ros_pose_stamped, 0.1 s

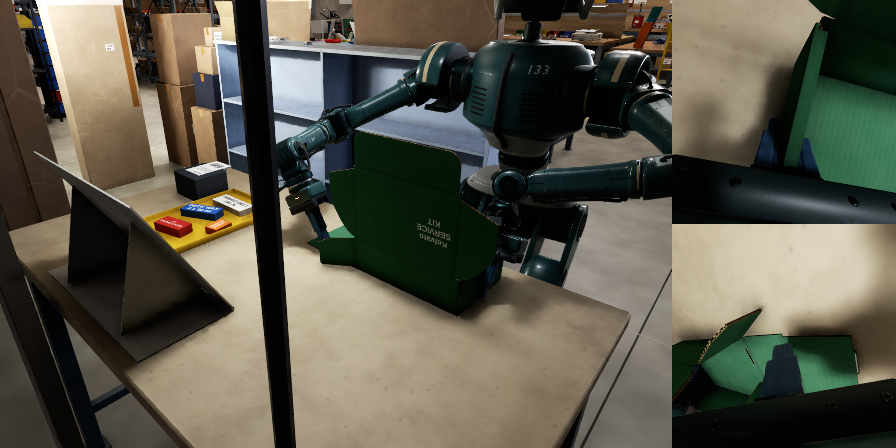R 517 -219 39, -3 51 -86, -13 -85 -50, 0. L 456 137 22, 40 -1 -92, 0 -100 1, 13. Base. Camera 1195 443 527, -66 -61 -43, -67 74 -1
right_pose: {position: {x: 0.5174, y: -0.2191, z: 0.0392}, orientation: {x: -0.963, y: 0.057, z: 0.030, w: 0.264}}
right_gripper: {position: 0.0000}
left_pose: {position: {x: 0.4556, y: 0.1373, z: 0.0217}, orientation: {x: 0.979, y: -0.001, z: 0.203, w: 0.005}}
left_gripper: {position: 0.0127}
base: {forward: 0.0000, left: 0.0000, turn_left: 0.000}

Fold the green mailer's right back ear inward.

right_pose: {position: {x: 0.5649, y: -0.2194, z: 0.0370}, orientation: {x: -0.947, y: 0.078, z: 0.038, w: 0.309}}
left_pose: {position: {x: 0.4590, y: 0.1394, z: 0.0108}, orientation: {x: 0.977, y: 0.001, z: 0.211, w: 0.002}}
base: {forward: -0.0001, left: 0.0000, turn_left: 0.000}
